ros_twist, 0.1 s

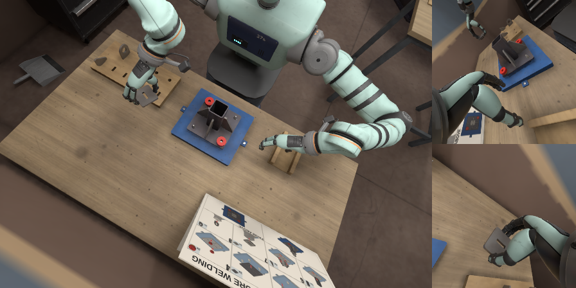R 522 -162 172, 1 -1 -100, 93 -37 1, 49, tips 13 9 104, 18 70 105, 4 71 105. L 436 251 118, 0 0 -100, -34 94 0, 70, tips 13 2 105, 18 -81 106, 3 -81 105. Base. Camera 716 111 690, -32 -5 -95, -49 87 12

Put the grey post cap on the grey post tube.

right_twist: {linear: {x: -0.084, y: 0.141, z: 0.021}, angular: {x: 0.02, y: 0.01, z: 0.30}}
right_gripper: {position: 0.034}
right_thumb: {thumb_x: -0.007, thumb_y: -0.011, thumb_z: 0.000}
right_index: {index_x: -0.003, index_y: 0.012, index_z: 0.000}
right_middle: {middle_x: 0.000, middle_y: 0.000, middle_z: 0.000}
left_twist: {linear: {x: 0.000, y: 0.000, z: 0.000}, angular: {x: 0.00, y: 0.00, z: 0.00}}
left_gripper: {position: 0.070}
left_thumb: {thumb_x: 0.000, thumb_y: 0.000, thumb_z: 0.000}
left_index: {index_x: 0.000, index_y: 0.000, index_z: 0.000}
left_middle: {middle_x: 0.000, middle_y: 0.000, middle_z: 0.000}
cmd_vel: {linear: {x: 0.000, y: 0.000}, angular: {z: 0.00}}
